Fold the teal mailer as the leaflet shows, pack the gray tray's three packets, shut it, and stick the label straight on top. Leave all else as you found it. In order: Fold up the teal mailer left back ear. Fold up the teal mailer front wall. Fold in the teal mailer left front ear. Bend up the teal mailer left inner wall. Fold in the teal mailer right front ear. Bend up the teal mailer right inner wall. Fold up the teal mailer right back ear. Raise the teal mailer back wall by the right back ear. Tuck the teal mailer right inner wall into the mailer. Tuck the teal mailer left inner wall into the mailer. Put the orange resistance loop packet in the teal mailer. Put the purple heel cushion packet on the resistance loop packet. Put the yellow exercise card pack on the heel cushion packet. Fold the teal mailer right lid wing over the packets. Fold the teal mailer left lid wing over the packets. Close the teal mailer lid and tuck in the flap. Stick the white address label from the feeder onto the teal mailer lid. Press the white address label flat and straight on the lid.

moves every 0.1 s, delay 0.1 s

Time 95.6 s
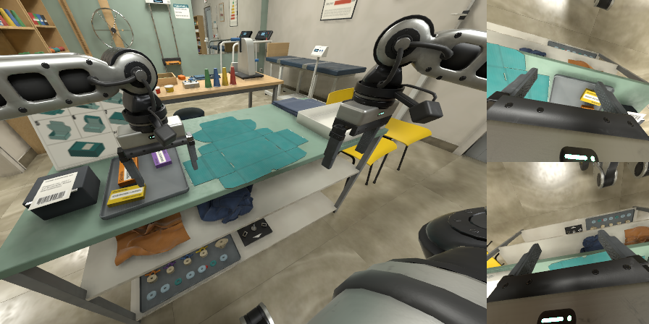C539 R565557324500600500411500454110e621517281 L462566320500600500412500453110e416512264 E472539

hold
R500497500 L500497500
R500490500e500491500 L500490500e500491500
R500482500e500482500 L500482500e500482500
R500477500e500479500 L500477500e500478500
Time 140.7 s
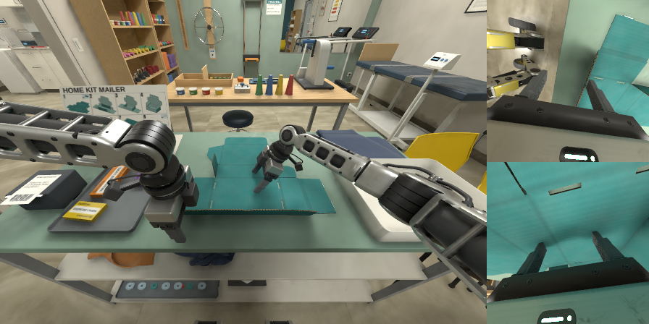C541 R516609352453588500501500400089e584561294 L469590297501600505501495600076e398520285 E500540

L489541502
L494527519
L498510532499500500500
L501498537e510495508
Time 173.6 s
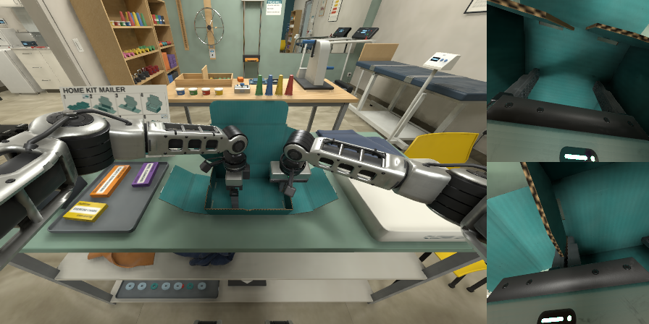C541 R539608342501598522400500502003e599554290 L499611339500600500501500600104e439535305 E500540

L498511499
L498492499
L498470499
L498451501e491470498
L495449499501500500468
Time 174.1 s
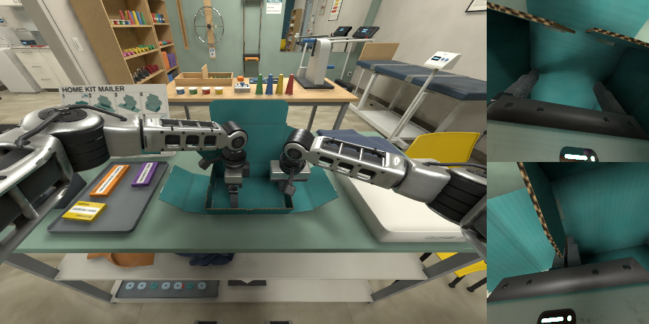C541 R539608342501598522400500501003e599554289 L499602338500600500501500600104e437528304 E500540

L479461497501500500500
L464475494502500500500
L459489492502500500500
L464499493501500500500
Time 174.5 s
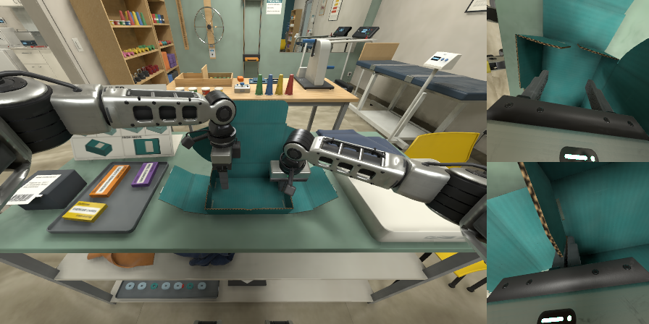C541 R539608342501598522400500501002e599554290 L488587336500600503501497600072e423521300 E500540

L478509498
L492516503
L499515508500500501500e505505503
L501510512e507500503
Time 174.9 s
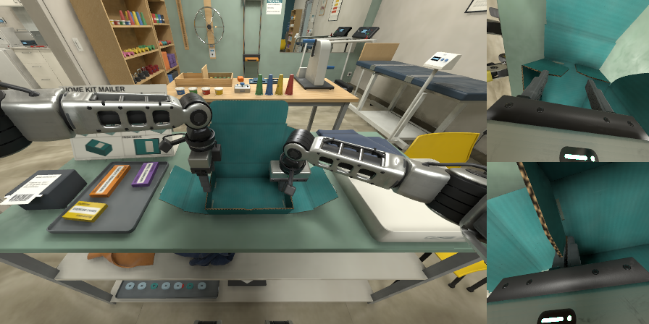C541 R539608342501598522400500501002e598554290 L480590336500600504501496600072e418523298 E500540

L501511513e508504504
L500513513500500500500
L500514509
L500515505
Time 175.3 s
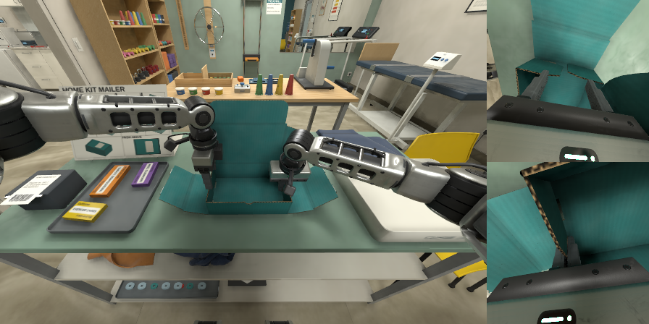C541 R539608342501598522400500501002e598554290 L480593341500600504501496600071e421525300 E500540

hold
hold
hold
R500508499499499500515
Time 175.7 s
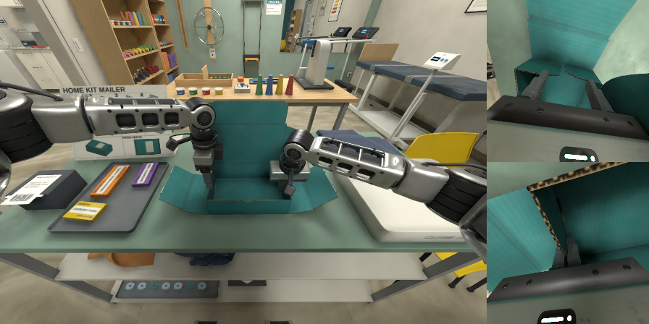C541 R539608342501598522400500501002e598554290 L480593342500600502502498600072e422525300 E500540

R500508499499499500511
R500504501
hold
R499490500498500500500
